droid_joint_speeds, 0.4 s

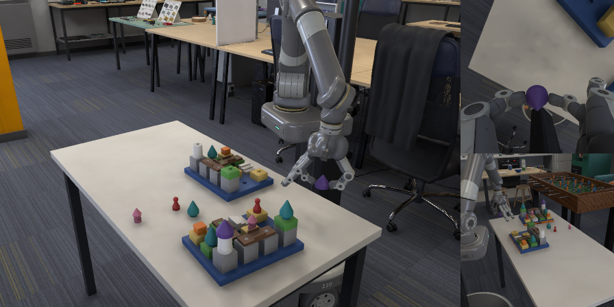R joints -55 27 22 106 -31 59 112, 219 495 89, 3 -3 -100, 73 -68 4, 37, tips 0 -31 158, 30 105 172, 0 29 160, -30 100 174. Torso joints 630. Base. Camera 854 1400 684, -32 -85 -42, -94 35 0

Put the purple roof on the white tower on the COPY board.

[0.35, -0.33, -0.01, 0.30, 0.15, -0.03, -0.40, 0.85, 0.000, 0.000, 0.000, 0.000, 0.000, 0.000, 0.000, 0.000, 0.000, 0.000, 0.000, 0.000, 0.000, 0.000, 0.000, 0.000]
